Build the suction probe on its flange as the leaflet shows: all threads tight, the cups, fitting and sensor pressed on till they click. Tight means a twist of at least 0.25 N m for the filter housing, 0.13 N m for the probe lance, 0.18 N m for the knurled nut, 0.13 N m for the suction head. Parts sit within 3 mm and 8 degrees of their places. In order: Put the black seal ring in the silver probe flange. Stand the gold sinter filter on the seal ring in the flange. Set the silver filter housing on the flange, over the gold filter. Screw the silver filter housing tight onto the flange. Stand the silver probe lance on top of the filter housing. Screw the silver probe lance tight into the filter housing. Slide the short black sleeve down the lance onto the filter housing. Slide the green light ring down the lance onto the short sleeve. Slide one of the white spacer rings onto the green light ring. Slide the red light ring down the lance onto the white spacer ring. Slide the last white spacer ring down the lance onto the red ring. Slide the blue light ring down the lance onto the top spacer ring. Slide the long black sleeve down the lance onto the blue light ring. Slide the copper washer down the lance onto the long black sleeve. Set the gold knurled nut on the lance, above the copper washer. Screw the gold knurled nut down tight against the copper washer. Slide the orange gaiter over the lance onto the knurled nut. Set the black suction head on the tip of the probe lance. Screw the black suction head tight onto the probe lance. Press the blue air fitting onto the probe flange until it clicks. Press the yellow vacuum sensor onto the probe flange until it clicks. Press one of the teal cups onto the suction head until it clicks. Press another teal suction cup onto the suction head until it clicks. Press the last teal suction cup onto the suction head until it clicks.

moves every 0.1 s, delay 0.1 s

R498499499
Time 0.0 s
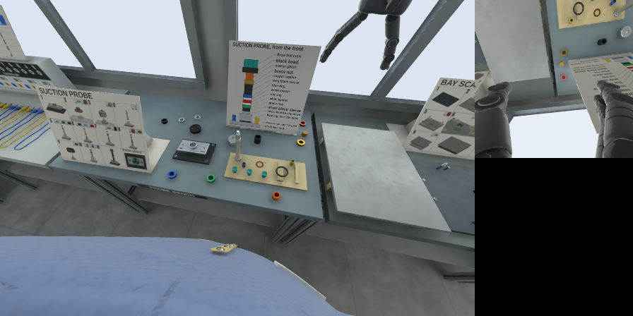C553 R593553389500600500408500539153t500408677i515590678m485590678e623452282 E522553

R498498499
R499495499e500499503
R499491499e500495503
R498488499e501491503
R498485500e501488503
R499481500e501484503
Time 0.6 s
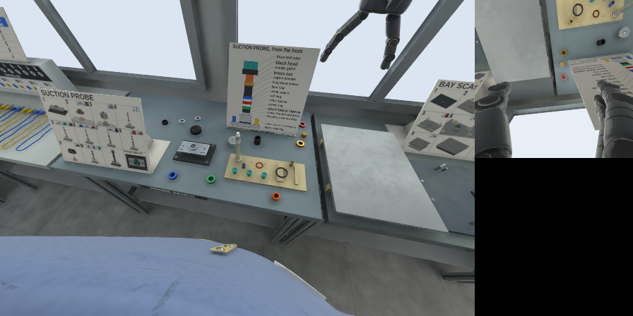C553 R593553389500600500408500539153t500408677i515590678m485590678e623452282 E522553

R499478499e501481503
R498475499e500479502
R498472499e499478502
R498471499e498478502
R498474499e499480502
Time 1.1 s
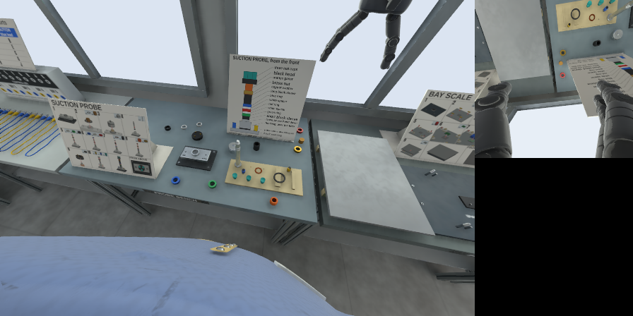C553 R593552389499600500408500539153t500408677i515590678m485590678e623450281 E522553

R499477500e500481503
R499478500e501481503
R498477500e501480503
R498477499e501480503
R498475499e500479502
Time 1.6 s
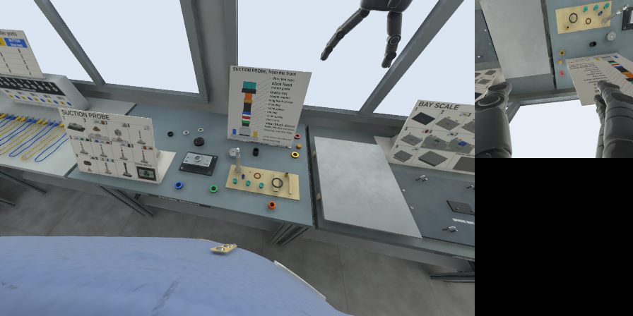C553 R593552389499600500408500539153t500408677i515590678m485590678e622452281 E522553

R498476499e500480502
R498478499e500481503
R499478499e500481503
R499477499e500481503
R498477499e501481503
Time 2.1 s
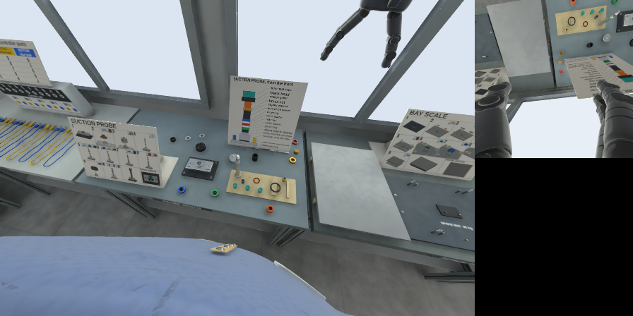C553 R593552389499600500408500539153t500408677i515590678m485590678e622451281 E522553

R498477499e500481503
R498478500e501482503
R498478500e500482503
R498477499e500481503
R498478499e500481502
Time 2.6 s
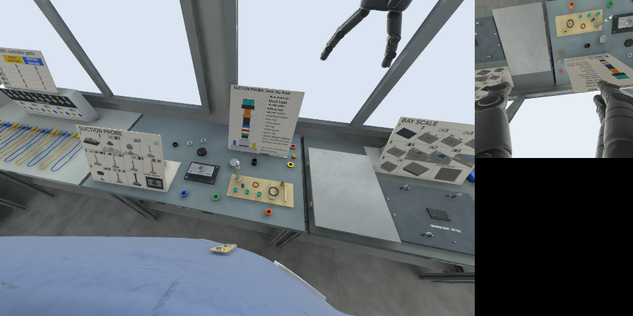C553 R593551389499600500408500539153t500408677i515590678m485590678e622452281 E522553

R498479499e501482503
R498479499e501482503
R499477499e500481503
R498478499e500482503
R498478499e501482503
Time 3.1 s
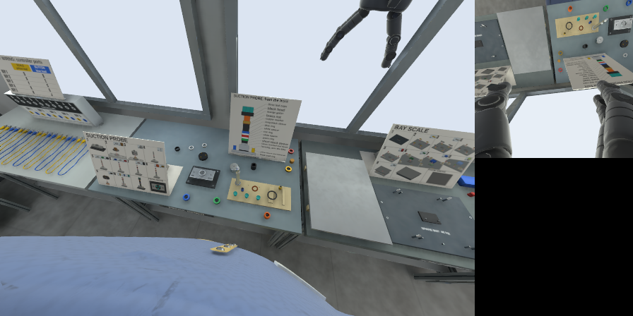C553 R593552389500600500408500539153t500408677i515590678m485590678e622451281 E522553

R498478499e501482503
R498478499e500481503
R498478499e500481503
R498478499e500481503
R498477499e500482503
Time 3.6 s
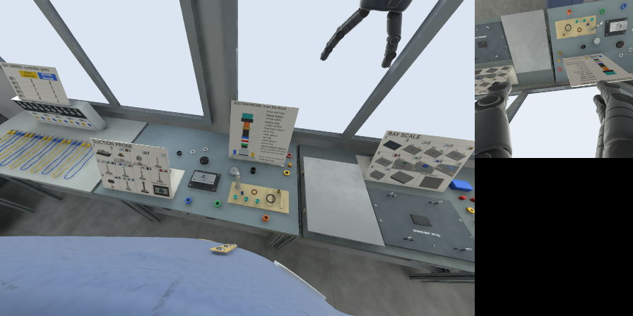C553 R593552389500600500408500539153t500408677i515590678m485590678e622451281 E522553

R498478500e500482503
R498478500e500482503
R498479499e501482503
R498478499e501482503
R498478499e500481503
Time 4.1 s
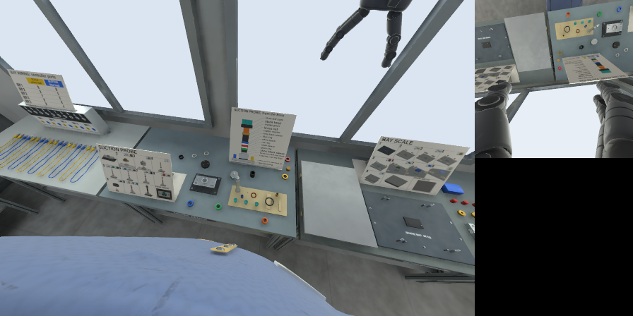C553 R593552389499600500408500539153t500408677i515590678m485590678e622451281 E522553

R498479499e501482503
R498482499e502483504
R498485499e502485504
R498489499e501490504
R498493499e501496503
